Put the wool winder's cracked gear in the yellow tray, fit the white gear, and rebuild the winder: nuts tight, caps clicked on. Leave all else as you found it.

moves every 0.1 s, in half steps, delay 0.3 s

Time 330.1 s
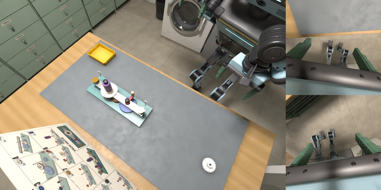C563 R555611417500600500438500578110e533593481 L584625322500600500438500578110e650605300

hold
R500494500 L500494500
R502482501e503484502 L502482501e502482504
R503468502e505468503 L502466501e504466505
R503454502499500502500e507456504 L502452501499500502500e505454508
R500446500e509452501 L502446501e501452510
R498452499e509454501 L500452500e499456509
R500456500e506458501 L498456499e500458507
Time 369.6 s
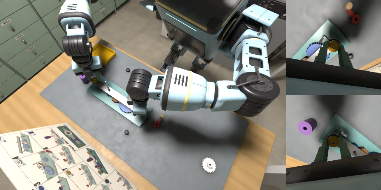C563 R442651347500600500594500535027e442588423 L498651308499600500509500400027e574591297

R500500500500378500500e498506499 L502498501500380500500
R500500500500378500500 L501498503501378498500
R500500500500378500500 L501498503501378498500e498480508
R500500500500380500500 L501498503500380500500
R501500498500378500500e499508497 L501498503500380500500
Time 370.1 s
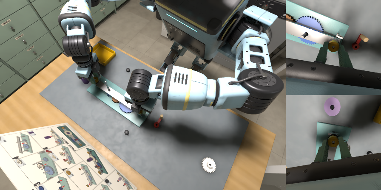C563 R442651347500600500510500600027e441592424 L498651308499600500593500464027e574587298

R501500498500378500500 L501498503500378500500
R501500498500382500500 L499498502500382500500
R500500500500418500500 L499498502502420501500
R500500500500466500500 L499498502502468501500
L499498502500494500500
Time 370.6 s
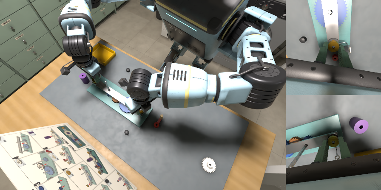C563 R442651347500600500415500552027e440595424 L498651308500600499573500568027e573582300

hold
R500500500500502500514 L499498502500502500514
R500498500500522500508 L499498502500522500508
R500496500500550500500e503490499 L500496500500548500500e501504498
R501496498500580500500 L501498498500580500500
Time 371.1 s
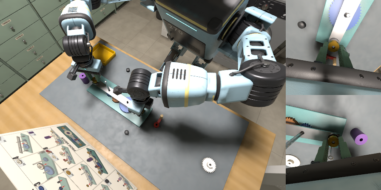C563 R442651347500600500402500518027e440596424 L498651308500600499544500590027e573581300

R499496497500604500500 L499496497500604500500
R498498499500616500500e504486498 L498498499500616500500
R500500500500620500500 L500500500500620500500
R500500500500620500500 L500502500500620500500e500512496
R500500500500618500500 L500500500500620500500
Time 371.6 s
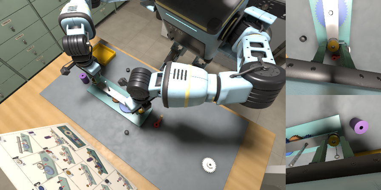C563 R442650346500600500426500567035e441594423 L498650308500600500585500553035e574583299

R500500500500620500500 L499500502500620500500
R500502500500620500500 L500502500500620500500
R500500500499620502500 L500500500500620500500
R500498500499620502500e503484502 L500500500500620500500e498506499
R502500501500620500500 L500500500500620500500
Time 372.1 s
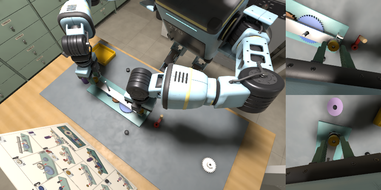C563 R442650346500600501527499596035e441591423 L498650308500600500585500448035e574588298

R502500501500618500500 L500500500500620500500
R500500500500618500500e504486500 L501500498500620500500
R498498499500620500500 L501500498500620500500
R500500500500620500500 L500500500500618500500
R500500500500620500500e507482500 L500500500500620500500e500508496
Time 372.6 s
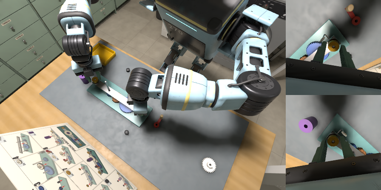C563 R443650347500600500598500519035e442588423 L498650308500600500491500400035e574591297

R500500500500620500500 L500500500500620500500
R500498500500620500500 L500500500500620500500
R500500500500618500500 L500500500500620500500
R500500500500618500500 L500500500500620500500e498506499
R500500500500620500500 L500500500500620500500
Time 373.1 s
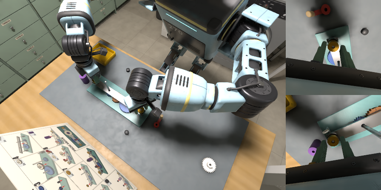C563 R443650346500600500561500421035e444584423 L498650308500600500407500464035e574594296

R500500500500620500500e513476494 L500500500500618500500
R500502500502618501500 L500502500500618500500
R500500500500618500500 L500500500500618500500e497500501
R500502500500602500500 L500502500500602500500
R499504502500578500500 L499504502500580500500
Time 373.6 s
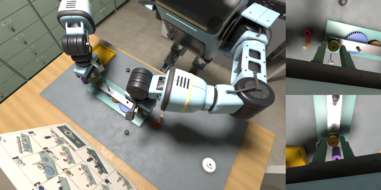C563 R443650346500600500456500410035e446579422 L498650308500600500426500567035e574597296

R500506500500546500500 L500508500500548500500
R500502500500518500500 L500502500500518500500
hold
hold
R500500500500452500489 L500500500500452500489
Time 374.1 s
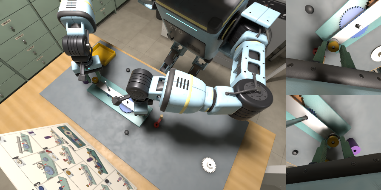C563 R442651346500600500405500470035e448575421 L498651308500600500498500600035e574598296

R500500500500404500500 L500500500500404500500
R500500500500384500500 L499500502500384500500
R500500500500382500500 L498500499500382500500e499486502
R500500500500380500495 L498500499500380500500
R500500500500378500500 L498500499500380500496
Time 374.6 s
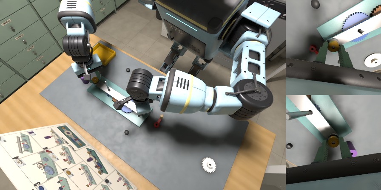C563 R443651346500600500419500441029e447577421 L498651308500600500466500594027e574598296

R500500500500378500500e492514505 L498500499500378500500
R500500500500380500500 L500500500500378500500
R500500500500380500500 L500500500500380500500
R500500500500380500500 L500500500500380500500e503486502
R499500497500378500500e496514500 L500500500500380500500
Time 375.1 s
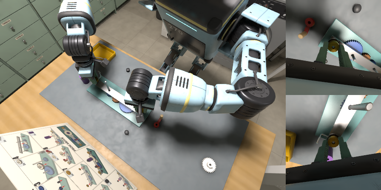C563 R443651347500600500518500402027e444583423 L498651308500600500401500511027e574596296

R499500497500378500500 L500500500500380500500
R501500498500380500500 L500500500500378500500
R501500498500380500500 L500500500500378500500
R501500498500378500500e497510501 L500500500500380500500e501486503
R501500498500378500500 L502500501500380500500
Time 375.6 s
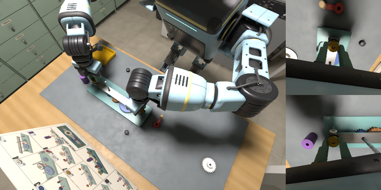C563 R443651347500600500596500473027e442587423 L498651308500600500446500416027e574593297

R501500498498380499500 L502500501500380500500
R501500498501380498500 L502500501500378500500
R501500498500378500500e498508499 L502498501500378500500e501480505
R501500498500378500500 L500498500500380500500
R501500498500378500500 L499498502500380500500
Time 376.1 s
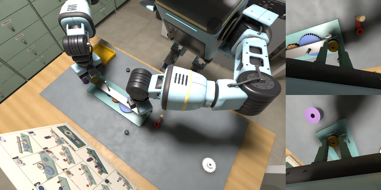C563 R442651347500600500567500575027e441590424 L498651308500600500552500415027e574590297

R503500499500380500500 L499498502500380500500
R503500499501380498500e499508497 L499498502500380500500
R503500499501380498500 L499498502500380500500
R503500499501378498500 L499498502500380500500e498480508
R503500499500384500500 L499498502500384500500
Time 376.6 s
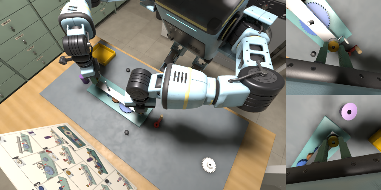C563 R442650347499600500461500592027e440593424 L498651308500600500599500510027e574586298

R502500501500424500500 L499498502500424500500
R502500501500470500500 L497498501499470502500
hold
hold
R502498501501528498514 L497498501500528500515
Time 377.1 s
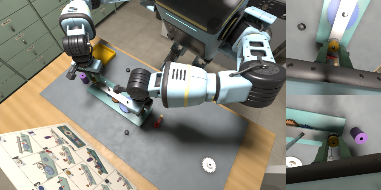C563 R442650346499600500402499519027e440596424 L498650308501600500546500589027e573582300

R502496501501558498508e503490499 L497496501500558500508e498504499
R500496500500588500500 L500498500499586502500
R498498499499608502500 L501498498501606503500
R500500500500618500500 L501500498500616500500
R500500500500620500500e503488499 L499500497500618500500
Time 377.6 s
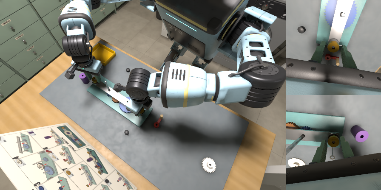C563 R443650347500600500407500536035e440595424 L497650308501600500561500579038e573582300

R500500500500620500500 L500500500500618500500
R500498500500620500500 L500500500500618500500e499510497
R500500500498620499500 L500500500500618500500
R500500500500620500500e503486502 L500500500500618500500
R499500502500620500500 L500502500500618500500
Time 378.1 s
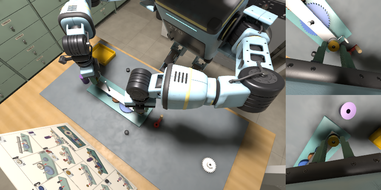C563 R442650346500600500486499599035e441592423 L498650308500600500599500487035e574587298

R501498498500620500500 L500500500500618500500
R500500500500620500500 L500500500500618500500e501506498
R500500500500620500500 L500500500499618502500
R500500500500618500500e507480497 L502500501500618500500
R501500498500618500500 L502500501500618500500
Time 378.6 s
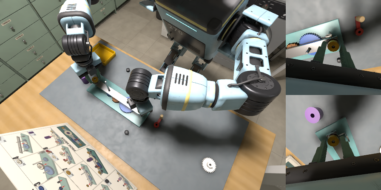C563 R442650347500600500582500557035e441589423 L498650308500600500534500406035e574591297

R500500500500620500500 L500500500500618500500
R500500500500622500500 L500500500500618500500
R500500500500620500500 L498500499500618500500
R500500500500620500500e509480496 L499500497500618500500e499504497
R500500500500620500500 L500500500500618500500
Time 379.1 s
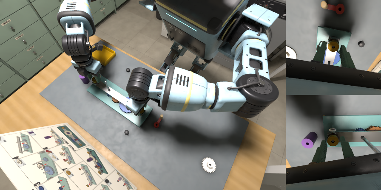C563 R443650347500600500587500451035e443585423 L498650308500600500432500427035e574593296

R500500500502620501500 L501500503500618500500
R500500500500618500500 L499500502500618500500
R500500500500618500500 L500500500500614500500
R499500502500620500500e511478497 L500502500500596500500e500502500
R500500500500616500500 L500504500500572500500
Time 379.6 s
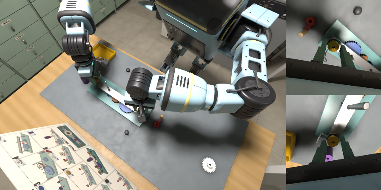C563 R443650346500600500495500400035e445581422 L498650308500600500404500527035e574596296

R500500500500598500500 L500502500500540500500
R500504500500574500500
R500504500500540500500
R500502500500514500500
R500500500
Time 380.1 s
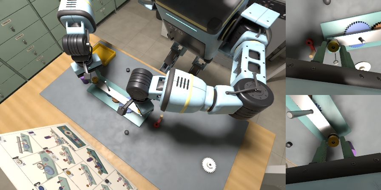C563 R443650346500600500411500454035e448576421 L498650308500600500449500586035e574597296

hold
R500500500500490500489 L500500500500492500489
R500500500500450500500 L500500500500452500500
R500500500501406498500 L500500500500410500500
R500500500500384500500 L500500500500388500500
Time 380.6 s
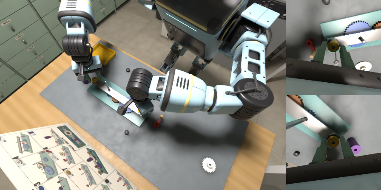C563 R443650346500600500404500472035e448576421 L498650308500600500450500586035e574597296

R500500500500380500495e491514506 L500500500500384500495e500488500
R500500500500378500500 L500500500500384500500
R500500500500378500500 L500500500500384500500
R498500499500378500500 L500500500500384500500
R498500499500378500500 L500500500500384500500e503486502
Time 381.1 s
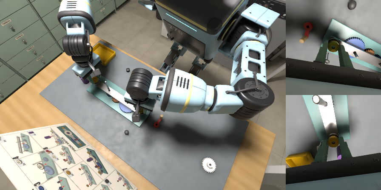C563 R443650346500600500454500411029e446580422 L498650308500600500404500527029e574596296

R500500500498380499500 L500500500500384500500
R500500500498380499500e493512503 L500500500500384500500
R500500500500380500500 L500500500500384500500
R500500500500380500500 L500500500500384500500
R500500500500380500500 L500500500500384500500e501488503
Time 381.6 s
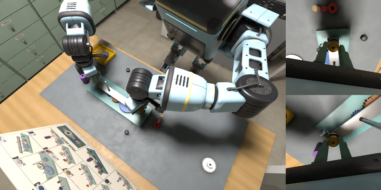C563 R443650347500600500560500420027e443585423 L498650308500600500430500428029e574593296

R500500500500378500500 L500500500500384500500
R500500500500378500500e497508501 L500500500500384500500
R500500500500380500500 L500500500500384500500
R500500500500380500500 L500500500500384500500e500484504
R500500500500380500500 L500500500500384500500
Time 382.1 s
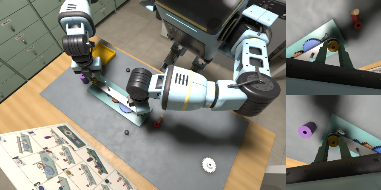C563 R442650347500600500598500520027e442589424 L498650308500600500530500405029e574591297

R500500500500378500500 L500500500500384500500
R500500500500380500500 L500500500500386500500
R500500500500380500500e498506499 L500500500500384500500e499482506
R500500500500378500500 L500498500500384500500
R501500498500378500500 L499496502500384500500
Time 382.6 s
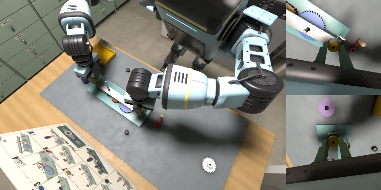C563 R442650347500600500525500597027e441592424 L498650308500600500598500481029e574587298

R500498500500380500500 L500492500500392500500
R500496500500380500500e500502496 L500494500500432500500
R500494500500388500500 L500498500500476500500
R501496498500428500500 L500500500500496500500
R500500500500472500500
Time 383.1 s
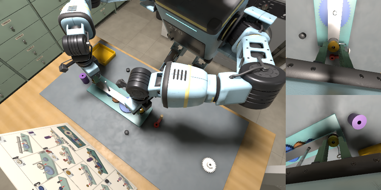C563 R442650346500600500424500565027e440594424 L498649308500600500565500576029e573583299

R500500500
hold
hold
hold
R500476500 L500482500
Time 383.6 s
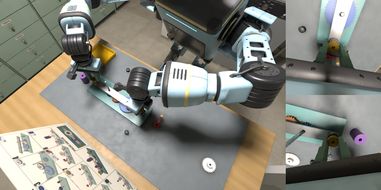C563 R442649346500600500401500516027e440595424 L498649308500600500556500583029e573582300

R499454502500502500500 L500462500
R495446511500506500500 L500448500
R490454524500512500500 L502452497500502500500
R477476545500516500500 L507472474500516500500
R467502562500522500500 L513500447500532500500e518506490
R466534568501524498500 L519528427500548500500
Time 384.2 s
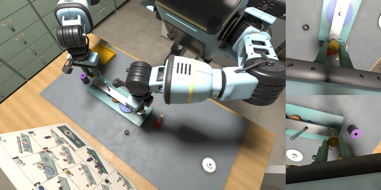C563 R442640348500600500402500519027e440591425 L498641308500600500556500583029e574580300

R469554563503524499500 L520546421500562500500
R477570549502524501500 L521566426500568500500
R483576536500522500500e487528537 L519576439499566502500
R488572523500518500500e491524523 L512576461497556501500
R494562513500514500500 L506566478498542499500
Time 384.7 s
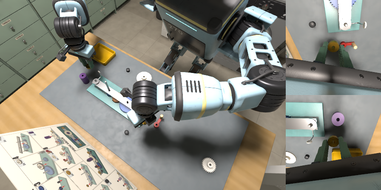C563 R434647364500600500408500539027e435593439 L502646292500600500584500554029e578584297

R497546505500508500500 L502548492500522500500
R499532502 L500534500
R500516500 L499518502
hold
L500500500
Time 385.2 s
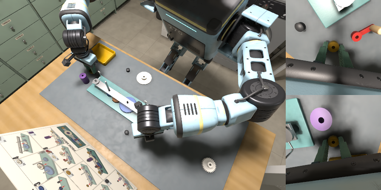C563 R431663368500600500413500550027e433600445 L504663284500600500598500519029e580595294

hold
R500500500500500500519 L500500500500502500517
hold
hold
hold
hold
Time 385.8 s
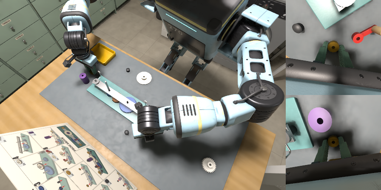C563 R432664368500600500413500550028e432601445 L504664284500600500598500518036e580596294

R500490500 L500490500
R498476499 L500476504500502500500
R500450496500502500500 L494450522500522500500e499470506
R503424490 L487434544500546500500
R511408478500504500500 L479440574500574500500
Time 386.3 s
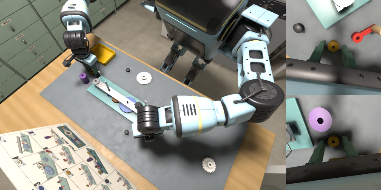C563 R432663368500600500413500550046e432601445 L504663284500600500598500518046e580596294

R518410466500506500500 L477464591500590500500
R528428447500506500500 L479490585500580500500
R534458432500504500500 L482510568500560500500
R536504429500504500500 L490524539500534500500
R532540435500506500500e522510436 L496526514
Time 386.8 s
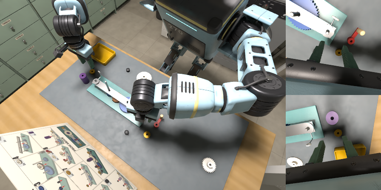C563 R434642362500600500415500553046e435592441 L500650301499600500592500461046e577589296

R522562457500506500500 Le497502501
R512566477 L500504500
R502554492
R501536498 L500502500
R500516500
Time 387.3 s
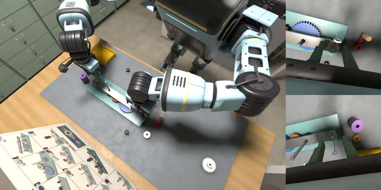C563 R442648347500600501418500557046e440592425 L498655308500600500582500443046e574591297

hold
hold
hold
R500500500500500500476 L500500500500500500477
hold
hold
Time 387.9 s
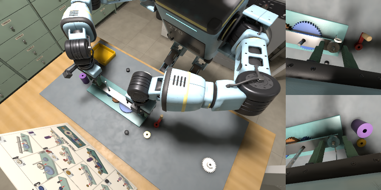C563 R442655346500600500418500557046e440596424 L498655308499600500582500443046e574590297

hold
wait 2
R500492500 L500492500
R500476500 L500476500
R500460500 L500460500
R500452500 L500452500
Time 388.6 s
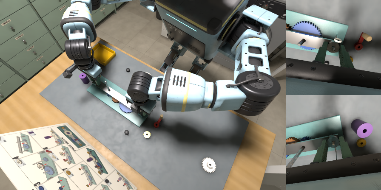C563 R442655346500600500418500557031e440596424 L498655308499600500582500443031e574590297

R485456505500504500500 L514460504
R458466514500508500500 L539480512
R430480527500512500500 L565502521
R410494536500518500500 L580522526
R401514540500522500500 L585540526e568508481
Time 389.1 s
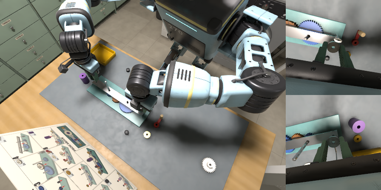C563 R441645347500600500418500558031e441592424 L499646309499600500582500443031e575586298

R400534537502522501500 L579556524
R416556531502518501500 L560566518
R441576520499514502500 L537570513
R467580512499510502500e493534508 L516558508
R487568506e497522501 L505540503
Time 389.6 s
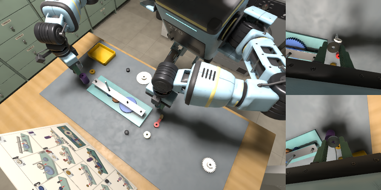C563 R418646356500600500429500570031e437595430 L519653315499600499582500443031e592588293

R499548502e498518499 L502524501
R504530498
R503522499
hold
hold
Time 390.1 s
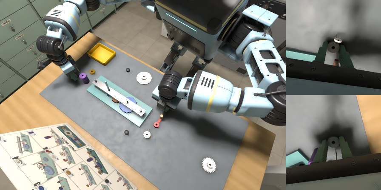C563 R409664359500600500435500576031e436602431 L524666317499600500582500443031e595594291

R500502500500500500517 L501500498500500500514
L501500498500500500509
hold
hold
R500496500
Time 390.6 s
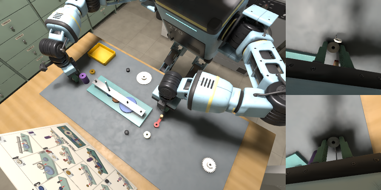C563 R410666359500600500435500576035e436604431 L524666317499600500582500443033e595594291

R500486500 L497490501
R501472498500504500500 L499478497500502500500
R504460498500520500500 L513460482500506500500
R509456496500542500500 L528450461500510500500
R517452492500566500500 L544452440500516500500e566482500
